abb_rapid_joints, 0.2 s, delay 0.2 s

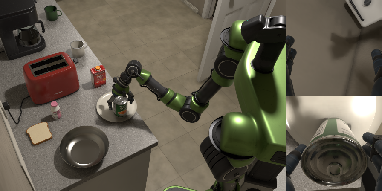R joints 10 9 110 -149 93 -45, 540 -241 986, 0 0 -100, -72 -70 0, 95, tips 0 -57 145, 12 55 147, -12 55 147. L joints 33 -23 128 -28 -111 -35, 282 428 910, 33 34 -88, -94 6 -33, 126, tips 0 75 145, 12 -74 147, -12 -74 147. Torso joints 696. Camera 253 737 2216, 11 -65 -75, -97 -24 6
T_ROB_R: MoveAbsJ [9.7,9.3,110.3,-148.7,92.8,-44.5], vmax, fine, tool0;
T_ROB_R: g_MoveTo 95.3;
T_ROB_R: Set_thumb [0.0,-56.9,145.2];
T_ROB_R: Set_index [11.5,55.5,146.7];
T_ROB_R: Set_middle [-11.5,55.5,146.7];
T_ROB_L: MoveAbsJ [33.1,-22.8,127.9,-28.4,-110.7,-34.9], vmax, fine, tool0;
T_ROB_L: g_MoveTo 126.1;
T_ROB_L: Set_thumb [0.0,75.2,145.4];
T_ROB_L: Set_index [11.5,-74.1,146.5];
T_ROB_L: Set_middle [-11.5,-74.1,146.5];
Set_torso [695.7];

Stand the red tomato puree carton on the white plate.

T_ROB_R: MoveAbsJ [9.7,10.8,112.6,-148.6,96.0,-42.6], vmax, fine, tool0;
T_ROB_R: g_MoveTo 97.2;
T_ROB_R: Set_thumb [0.0,-57.2,145.1];
T_ROB_R: Set_index [11.5,56.5,146.7];
T_ROB_R: Set_middle [-11.5,56.5,146.7];
